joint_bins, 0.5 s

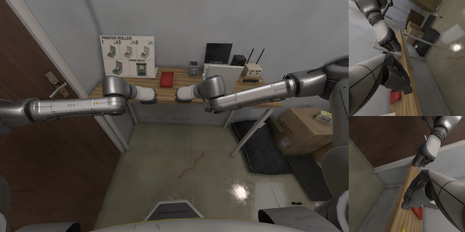R joints 82 61 -99 122 25 -30 27, 635 -79 943, 56 -5 -83, 14 99 4, 0, tips 19 46 121, 20 57 123, 7 49 67, -11 47 61. L joints 64 61 -74 124 44 -40 -1, 636 101 943, 54 3 -84, -10 99 -3, 0, tips 19 -45 122, 20 -56 123, 7 -49 68, -11 -46 60. Torso joints 690. Base. Head -3 48. Camera 135 -4 1387, 66 -3 -75, -5 -100 0

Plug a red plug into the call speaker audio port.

128 128 128 127 127 128 128 0 128 128 128 128 128 128 128 128 128 128 128 128 128 128 128 128 128 128 128 0 128 128 128 128 128 128 128 128 128 128 128 128 94 128 128 128 128 128
